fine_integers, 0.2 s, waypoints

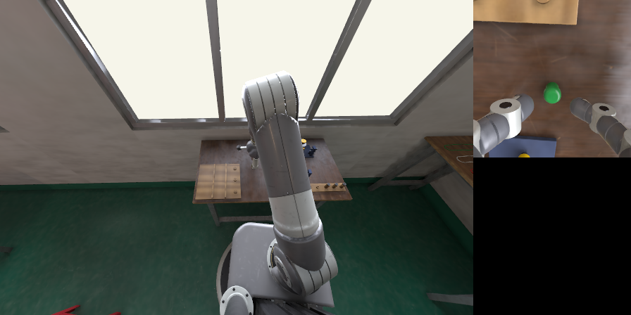R 558 116 822, 1 0 -100, 99 11 1, 38, tips 0 -32 176, 30 116 165, 0 29 178, -30 122 160. Base. Camera 13 164 1596, 59 6 -81, 10 -100 0
55783,11643,82209,20937,23377,73,3756,0,-3161,17567,3034,11551,16476,0,2925,17800,-3034,12188,15953,0,0,0

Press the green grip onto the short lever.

55799,11551,81284,20929,23382,76,3124,0,-2811,17517,3034,12271,15831,0,2375,17700,-3034,12288,15803,8,0,3
